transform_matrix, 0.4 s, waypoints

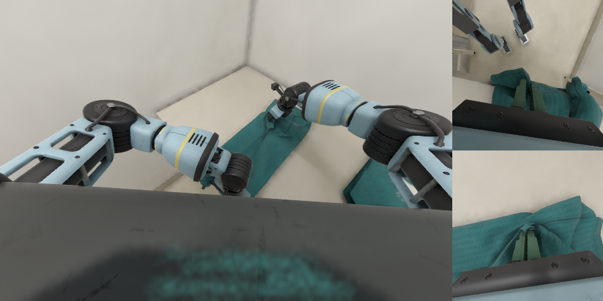R 700 -180 833, 39 19 -90, 73 -66 18, 3. L 279 8 814, -11 10 -99, 67 74 0, 9. Base. Camera 143 5 1371, 53 4 -85, 7 -100 0
right matrix: 0.558 0.731 0.393 0.700 0.729 -0.658 0.188 -0.180 0.396 0.182 -0.900 0.833; gripper: 0.003
left matrix: -0.733 0.671 -0.112 0.279 0.664 0.742 0.096 0.008 0.148 -0.003 -0.989 0.814; gripper: 0.009
base: 0.000 0.000 0.000

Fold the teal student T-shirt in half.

right gripper: 0.005
left matrix: -0.733 0.671 -0.111 0.277 0.664 0.741 0.096 0.003 0.146 -0.004 -0.989 0.830
